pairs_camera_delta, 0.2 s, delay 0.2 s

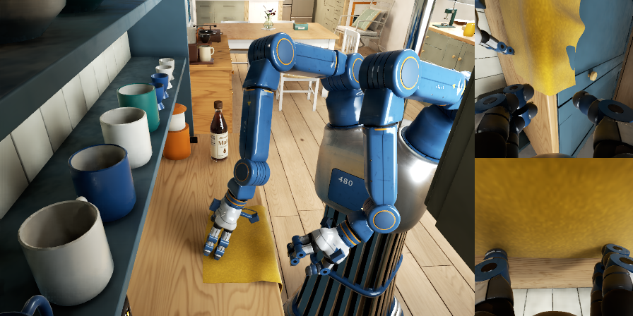R -63 208 945, -46 79 41, 3 47 -88, 115, tips 0 -72 115, 15 71 117, -15 69 119. L 165 257 840, -74 60 30, 66 62 42, 47, tips 0 36 116, 15 -34 117, -15 -34 117. Camera 1588, 1 -86 -51

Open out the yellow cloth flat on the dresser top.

R: position x=-1 y=+2 z=+2 rotation rx=-0.2 ry=+0.0 rz=+0.0 thumb thumb_x=+0 thumb_y=+1 thumb_z=+0 index index_x=+1 index_y=-1 index_z=+1 middle middle_x=+0 middle_y=+2 middle_z=-1 | L: position x=+29 y=-1 z=-19 rotation rx=+0.3 ry=-0.1 rz=-0.8 grip=+1 thumb thumb_x=+0 thumb_y=-1 thumb_z=+0 index index_x=+0 index_y=+0 index_z=+0 middle middle_x=+0 middle_y=+0 middle_z=+0
